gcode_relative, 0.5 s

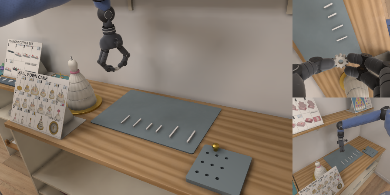R 763 -327 300, 1 0 -100, -89 45 -1, 22, tips 0 -25 159, 15 21 160, -15 18 160. Base. Camera -150 -1113 788, 72 49 -49, 52 -85 -10

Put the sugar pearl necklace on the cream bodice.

G91 G1 X10.3 Y115.6 Z31.5 A-0.1 B-0.1 C9.7 S7.7
